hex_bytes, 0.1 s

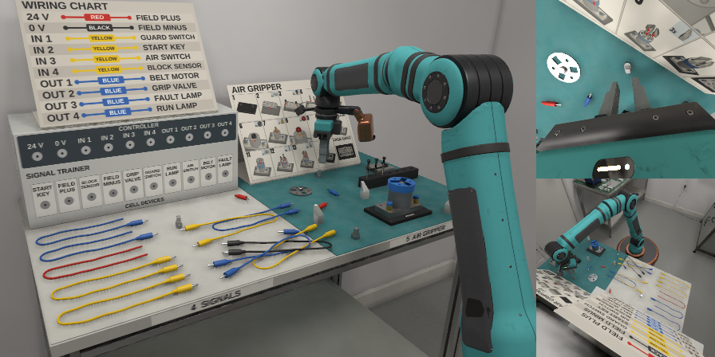R 175 417 1300, 0 100 0, 28 0 96, 23. Base. Camera 485, 1 35 94, 100 -2 0

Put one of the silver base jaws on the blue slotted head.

80880181E8037F8803C99800800800
